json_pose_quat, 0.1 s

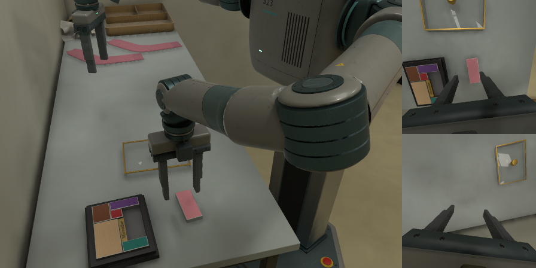R 445 -456 1014, -1 1 -100, 71 70 0, 90. L 482 42 869, 0 1 -100, -95 31 0, 66. Base. Camera 820 553 1465, -50 -64 -58, -79 61 0
{"right": {"position": [0.445, -0.456, 1.014], "rotation": [0.004, -0.384, -0.923, -0.001], "gripper": 0.090}, "left": {"position": [0.482, 0.042, 0.869], "rotation": [0.004, -0.587, 0.810, 0.001], "gripper": 0.066}, "base": [0.000, 0.000, 0.000]}

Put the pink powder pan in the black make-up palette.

{"right": {"rotation": [0.003, -0.384, -0.923, -0.002]}, "left": {"position": [0.469, 0.047, 0.853], "rotation": [0.003, -0.589, 0.808, 0.002]}}
